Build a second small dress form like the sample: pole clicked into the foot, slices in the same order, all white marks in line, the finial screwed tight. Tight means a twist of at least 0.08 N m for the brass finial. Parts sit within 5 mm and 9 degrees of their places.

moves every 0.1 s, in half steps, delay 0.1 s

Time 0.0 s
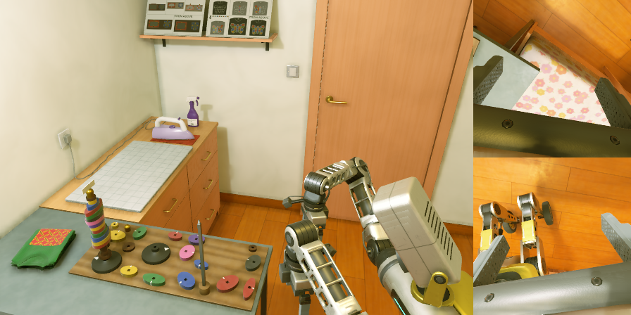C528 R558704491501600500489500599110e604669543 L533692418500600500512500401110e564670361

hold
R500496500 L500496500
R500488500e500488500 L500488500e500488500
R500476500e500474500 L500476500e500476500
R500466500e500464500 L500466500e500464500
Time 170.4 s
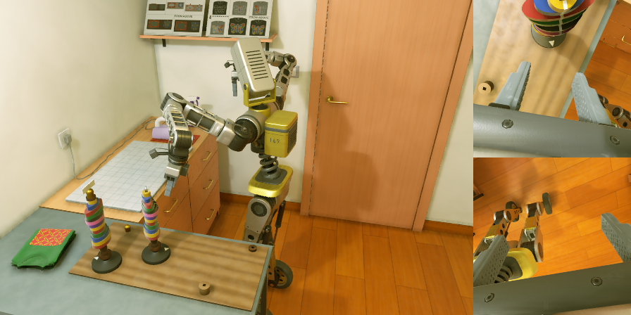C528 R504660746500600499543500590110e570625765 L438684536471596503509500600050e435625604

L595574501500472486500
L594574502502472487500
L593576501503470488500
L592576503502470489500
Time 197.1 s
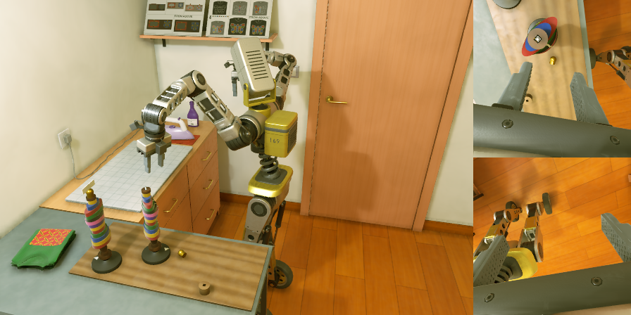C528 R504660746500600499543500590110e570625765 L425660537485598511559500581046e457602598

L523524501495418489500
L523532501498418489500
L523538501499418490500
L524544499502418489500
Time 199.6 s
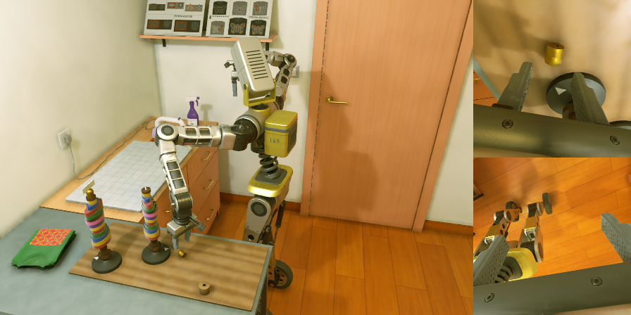C528 R504660746500600499543500590110e570625765 L441743534488599512432500426046e428650585

L496534502
L495544504499498502500
L495546504
L495542504500498500500
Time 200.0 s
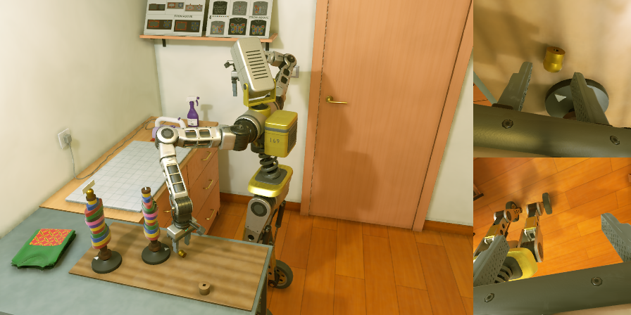C528 R504660746500600499543500590110e570625765 L441749534487598511433500426046e429653583

L496534502
L498520503
hold
hold
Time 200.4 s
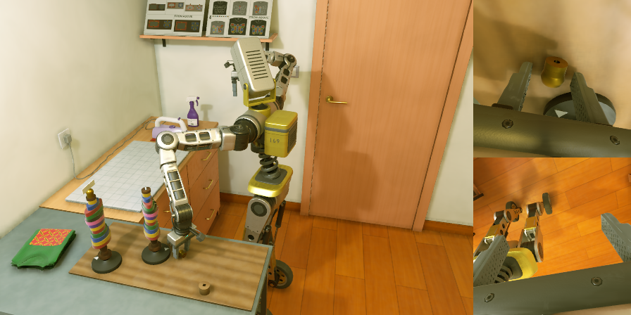C528 R504660746500600499543500590110e570625765 L440757535487598511434500425046e429657581

L500500500500500500460
L498500499500500500460
L500500500500500500460
L500500500500500500490
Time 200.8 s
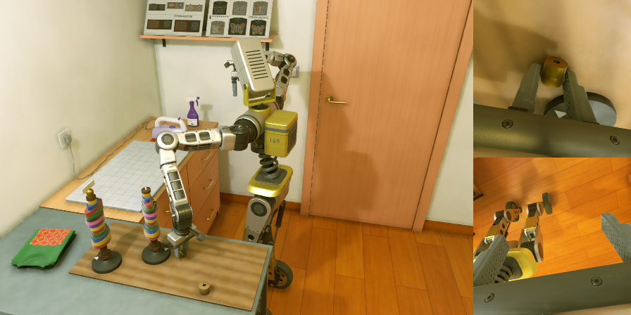C528 R504660746500600499543500590110e570625765 L440757535487598511434500425027e429657582

L500500500500500500490
L500500500500500500490
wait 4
L512492510
L527484520
L536488529
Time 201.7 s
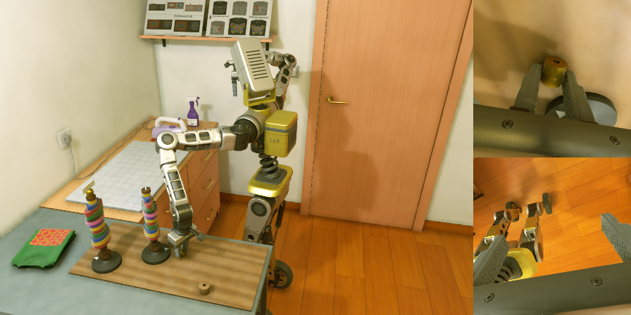C528 R504660746500600499543500590110e570625765 L441756536487598511434500425026e429656582

L541496532
L535506528
L527514520
L517510511
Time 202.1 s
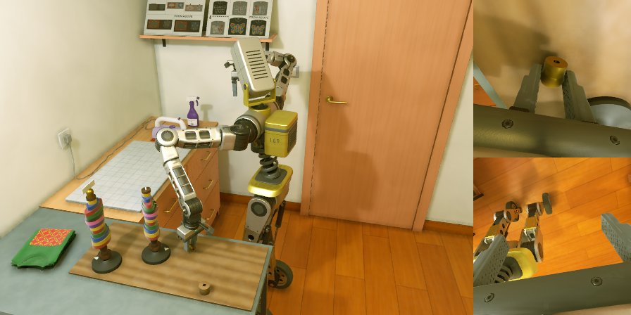C528 R504660746500600499543500590110e570625765 L449755542486598511434499425026e428654583

L505504503500500500515
hold
hold
hold
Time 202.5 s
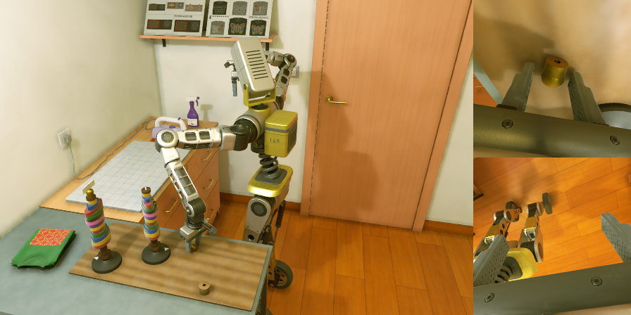C528 R504660746500600499543500590110e570625765 L451757544487598511434499425041e429655583

L500500500499500497500
L500500500489500488500
L501500498479500477500
L500500500474500471500
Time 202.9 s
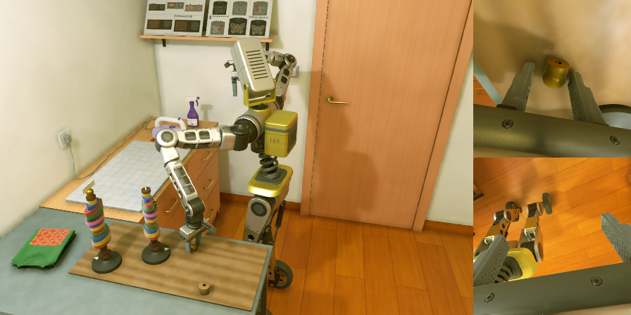C528 R504660746500600499543500590110e570625765 L451757543490599508434500425041e428655586

L500500500472500467500
L501500498472500467500
L501500498472500467500
L501500498472500467500
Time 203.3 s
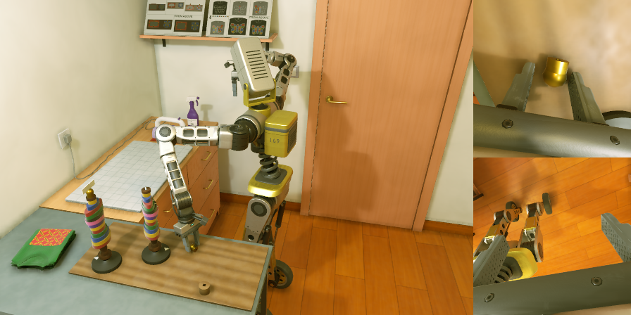C528 R504660746500600499543500590110e570625765 L451757543514598487434500425041e425659604

L501500498470500466500
L501498498470500466500
L500498500472500467500
L502500501474498471500
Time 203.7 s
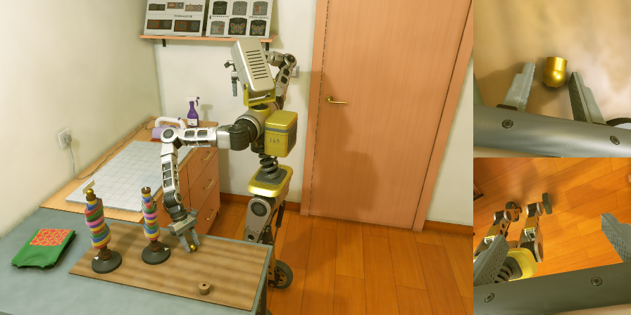C528 R504660746500600499543500590110e570625765 L451757543538586466433500425041e428672623

L503500499478498476500
L501500498485500486500
hold
hold
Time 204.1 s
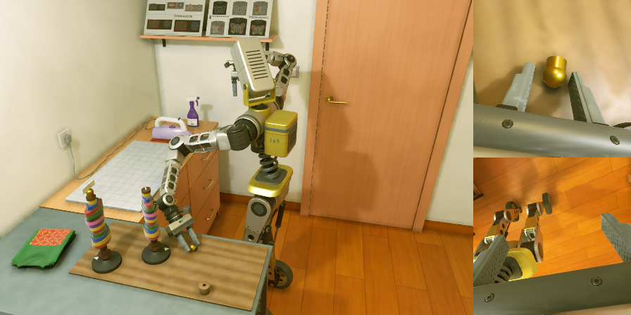C528 R504660746500600499543500590110e570625765 L452756543552572454434500425041e434685632

L502500497502498501500
L502502494502494501500
hold
hold
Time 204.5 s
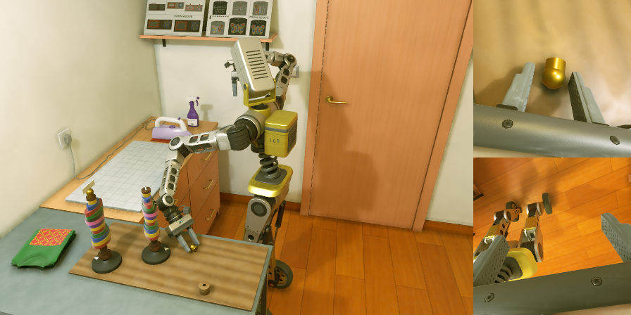C528 R504660746500600499543500590110e570625765 L452757542553572455435500424041e433685631

hold
L500500500500500500460
L500500500500500500460
L500500500500500500460
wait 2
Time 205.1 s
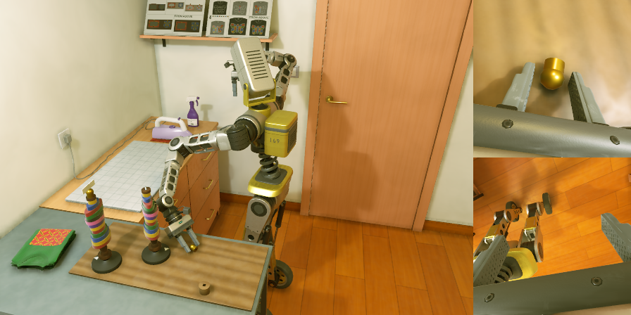C528 R504660746500600499543500590110e570625765 L452757542553572455436500424033e433685631

L500500500500500500490
L500500500500500500490
L500500500500500500490
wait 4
L500494500508500510500
L500490500516500520500
L500490500521500526500
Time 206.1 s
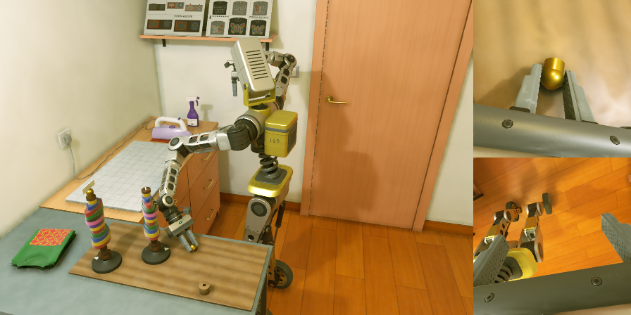C528 R504660746500600499543500590110e570625765 L452756542551574457435500424026e432683630

L499492502526500529500
L499494502527500532500
L499496502527500532500
L499496502527500532500
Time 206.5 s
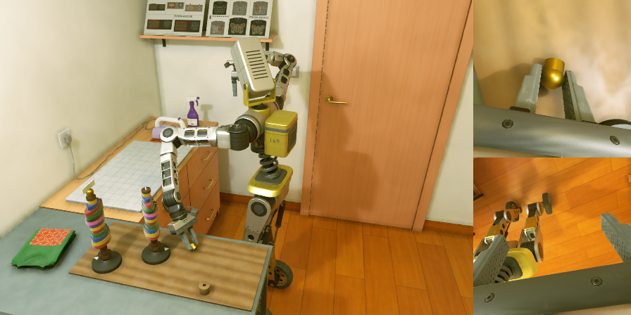C528 R504660746500600499543500590110e570625765 L452755542533590472436500423026e426666618

L499496502527502532500
L497498501527502532500
L497498501527500532500
L499498502527500532500
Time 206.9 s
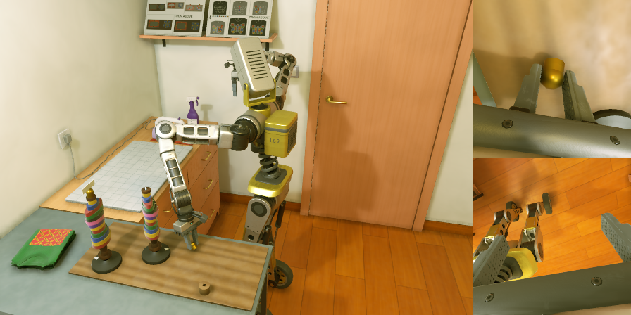C528 R504660746500600499543500590110e570625765 L451754543509599492435500424026e426653598

L499498502527500532500
L499498502527500532500
L499498502527500532500
L499500502527500532500
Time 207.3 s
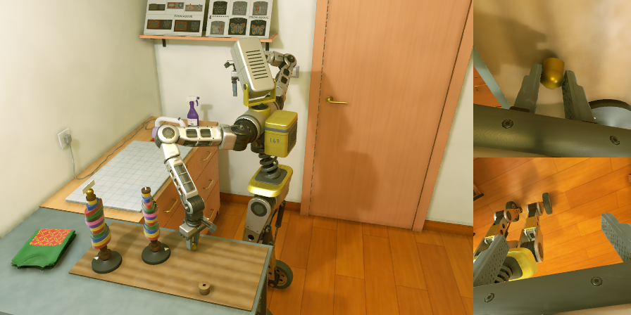C528 R504660746500600499543500590110e570625765 L451754543485598512436500423026e430650580

L497502501527500532500
L497502501527500532500
L499502502527500532500
L499504502522500529500
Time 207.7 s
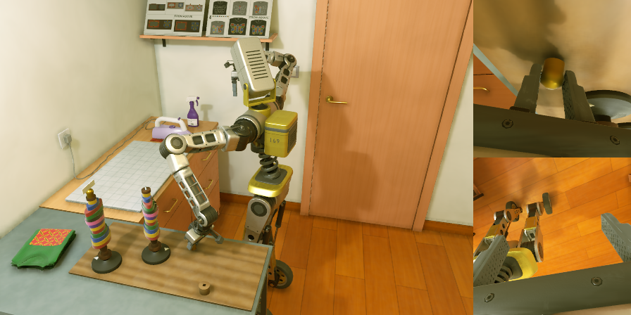C528 R504660746500600499543500590110e570625765 L450754543463587532436500423026e439652562

L500508500517500521500
L500506500509500511500
L500502500502500504519
L500500500
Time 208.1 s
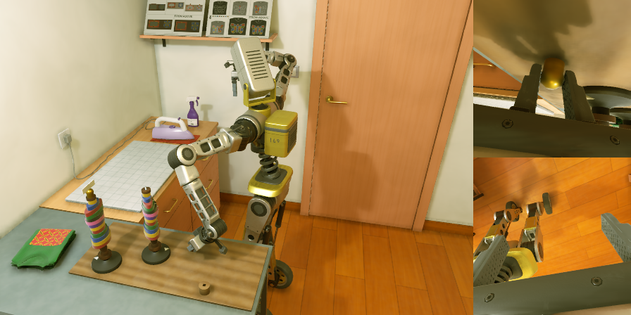C528 R504660746500600499543500590110e570625765 L450755543450575543436500424026e448656551

hold
hold
hold
hold
L511480491498500496500
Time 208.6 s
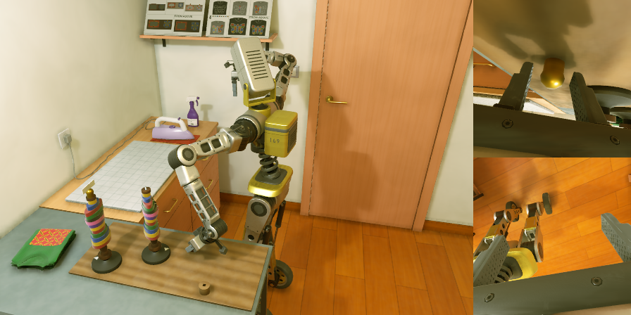C528 R504660746500600499543500590110e570625765 L450755543449575542436500424045e448656551

L525460480494500491500
L529446478483498479500
L526442479473496465500
L516448487466496456500
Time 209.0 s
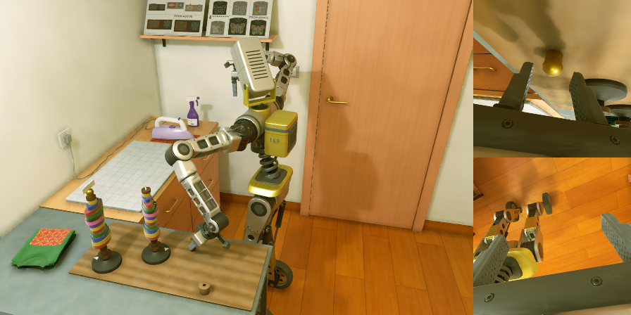C528 R504660746500600500543500590110e570625765 L455748540456582537436500423045e443653557

L504462498463498454500
L489478509461498453500
L480492516465498455500
L483516515477498470500
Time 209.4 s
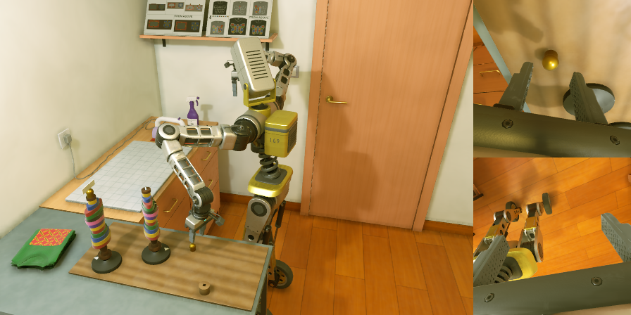C528 R504660746500600500543500590110e570625765 L456739539486598511438500422045e429648585

L492534509490498486500
L496528502
hold
hold
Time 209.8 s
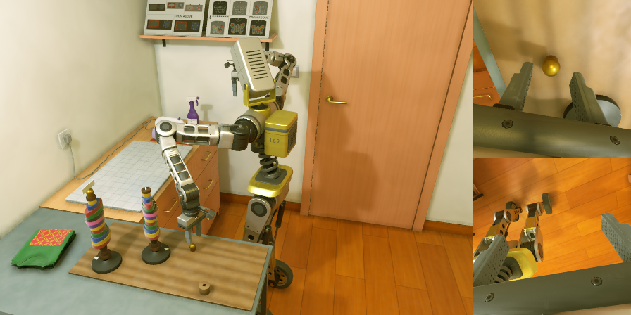C528 R504660746500600500543500590110e570625765 L453744541500600500439500421045e426652597

hold
L495516504
L489534509
L490544508
